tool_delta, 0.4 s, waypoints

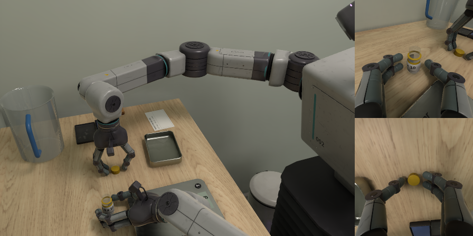R -188 659 730, 0 100 0, -98 0 -21, 36, tips 0 -27 145, 12 26 147, -12 26 146. L -176 650 570, -87 34 36, 38 0 92, 45, tips 0 31 145, 12 -31 146, -12 -31 146. Camera 676, 0 55 83, 100 0 0

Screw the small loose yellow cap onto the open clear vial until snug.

R499500501500500500489t500506500i500493500m500493500 L500500500500500500489t500494500i500506500m500506500
